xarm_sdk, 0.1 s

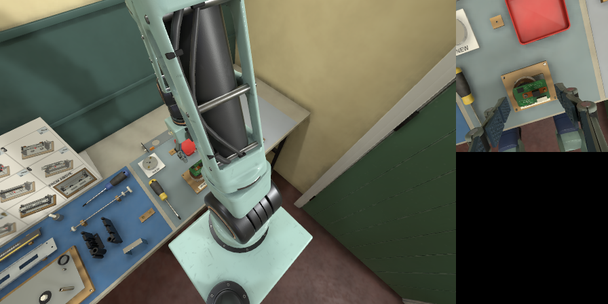R 322 -60 158, 0 -1 -100, -4 -100 1, 75. Base. Camera -29 89 744, 39 -35 -85, -67 -74 0
arm.set_servo_cartesian([321.6, -60.4, 158.4, 179.4, 0.2, -2.5])
arm.set_gripper_position(460)
base.move(0.0, 0.0, 0.0)

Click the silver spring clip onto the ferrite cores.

arm.set_servo_cartesian([322.3, -8.7, 159.4, 179.8, -0.1, -3.5])
base.move(0.0, 0.1, 0.0)
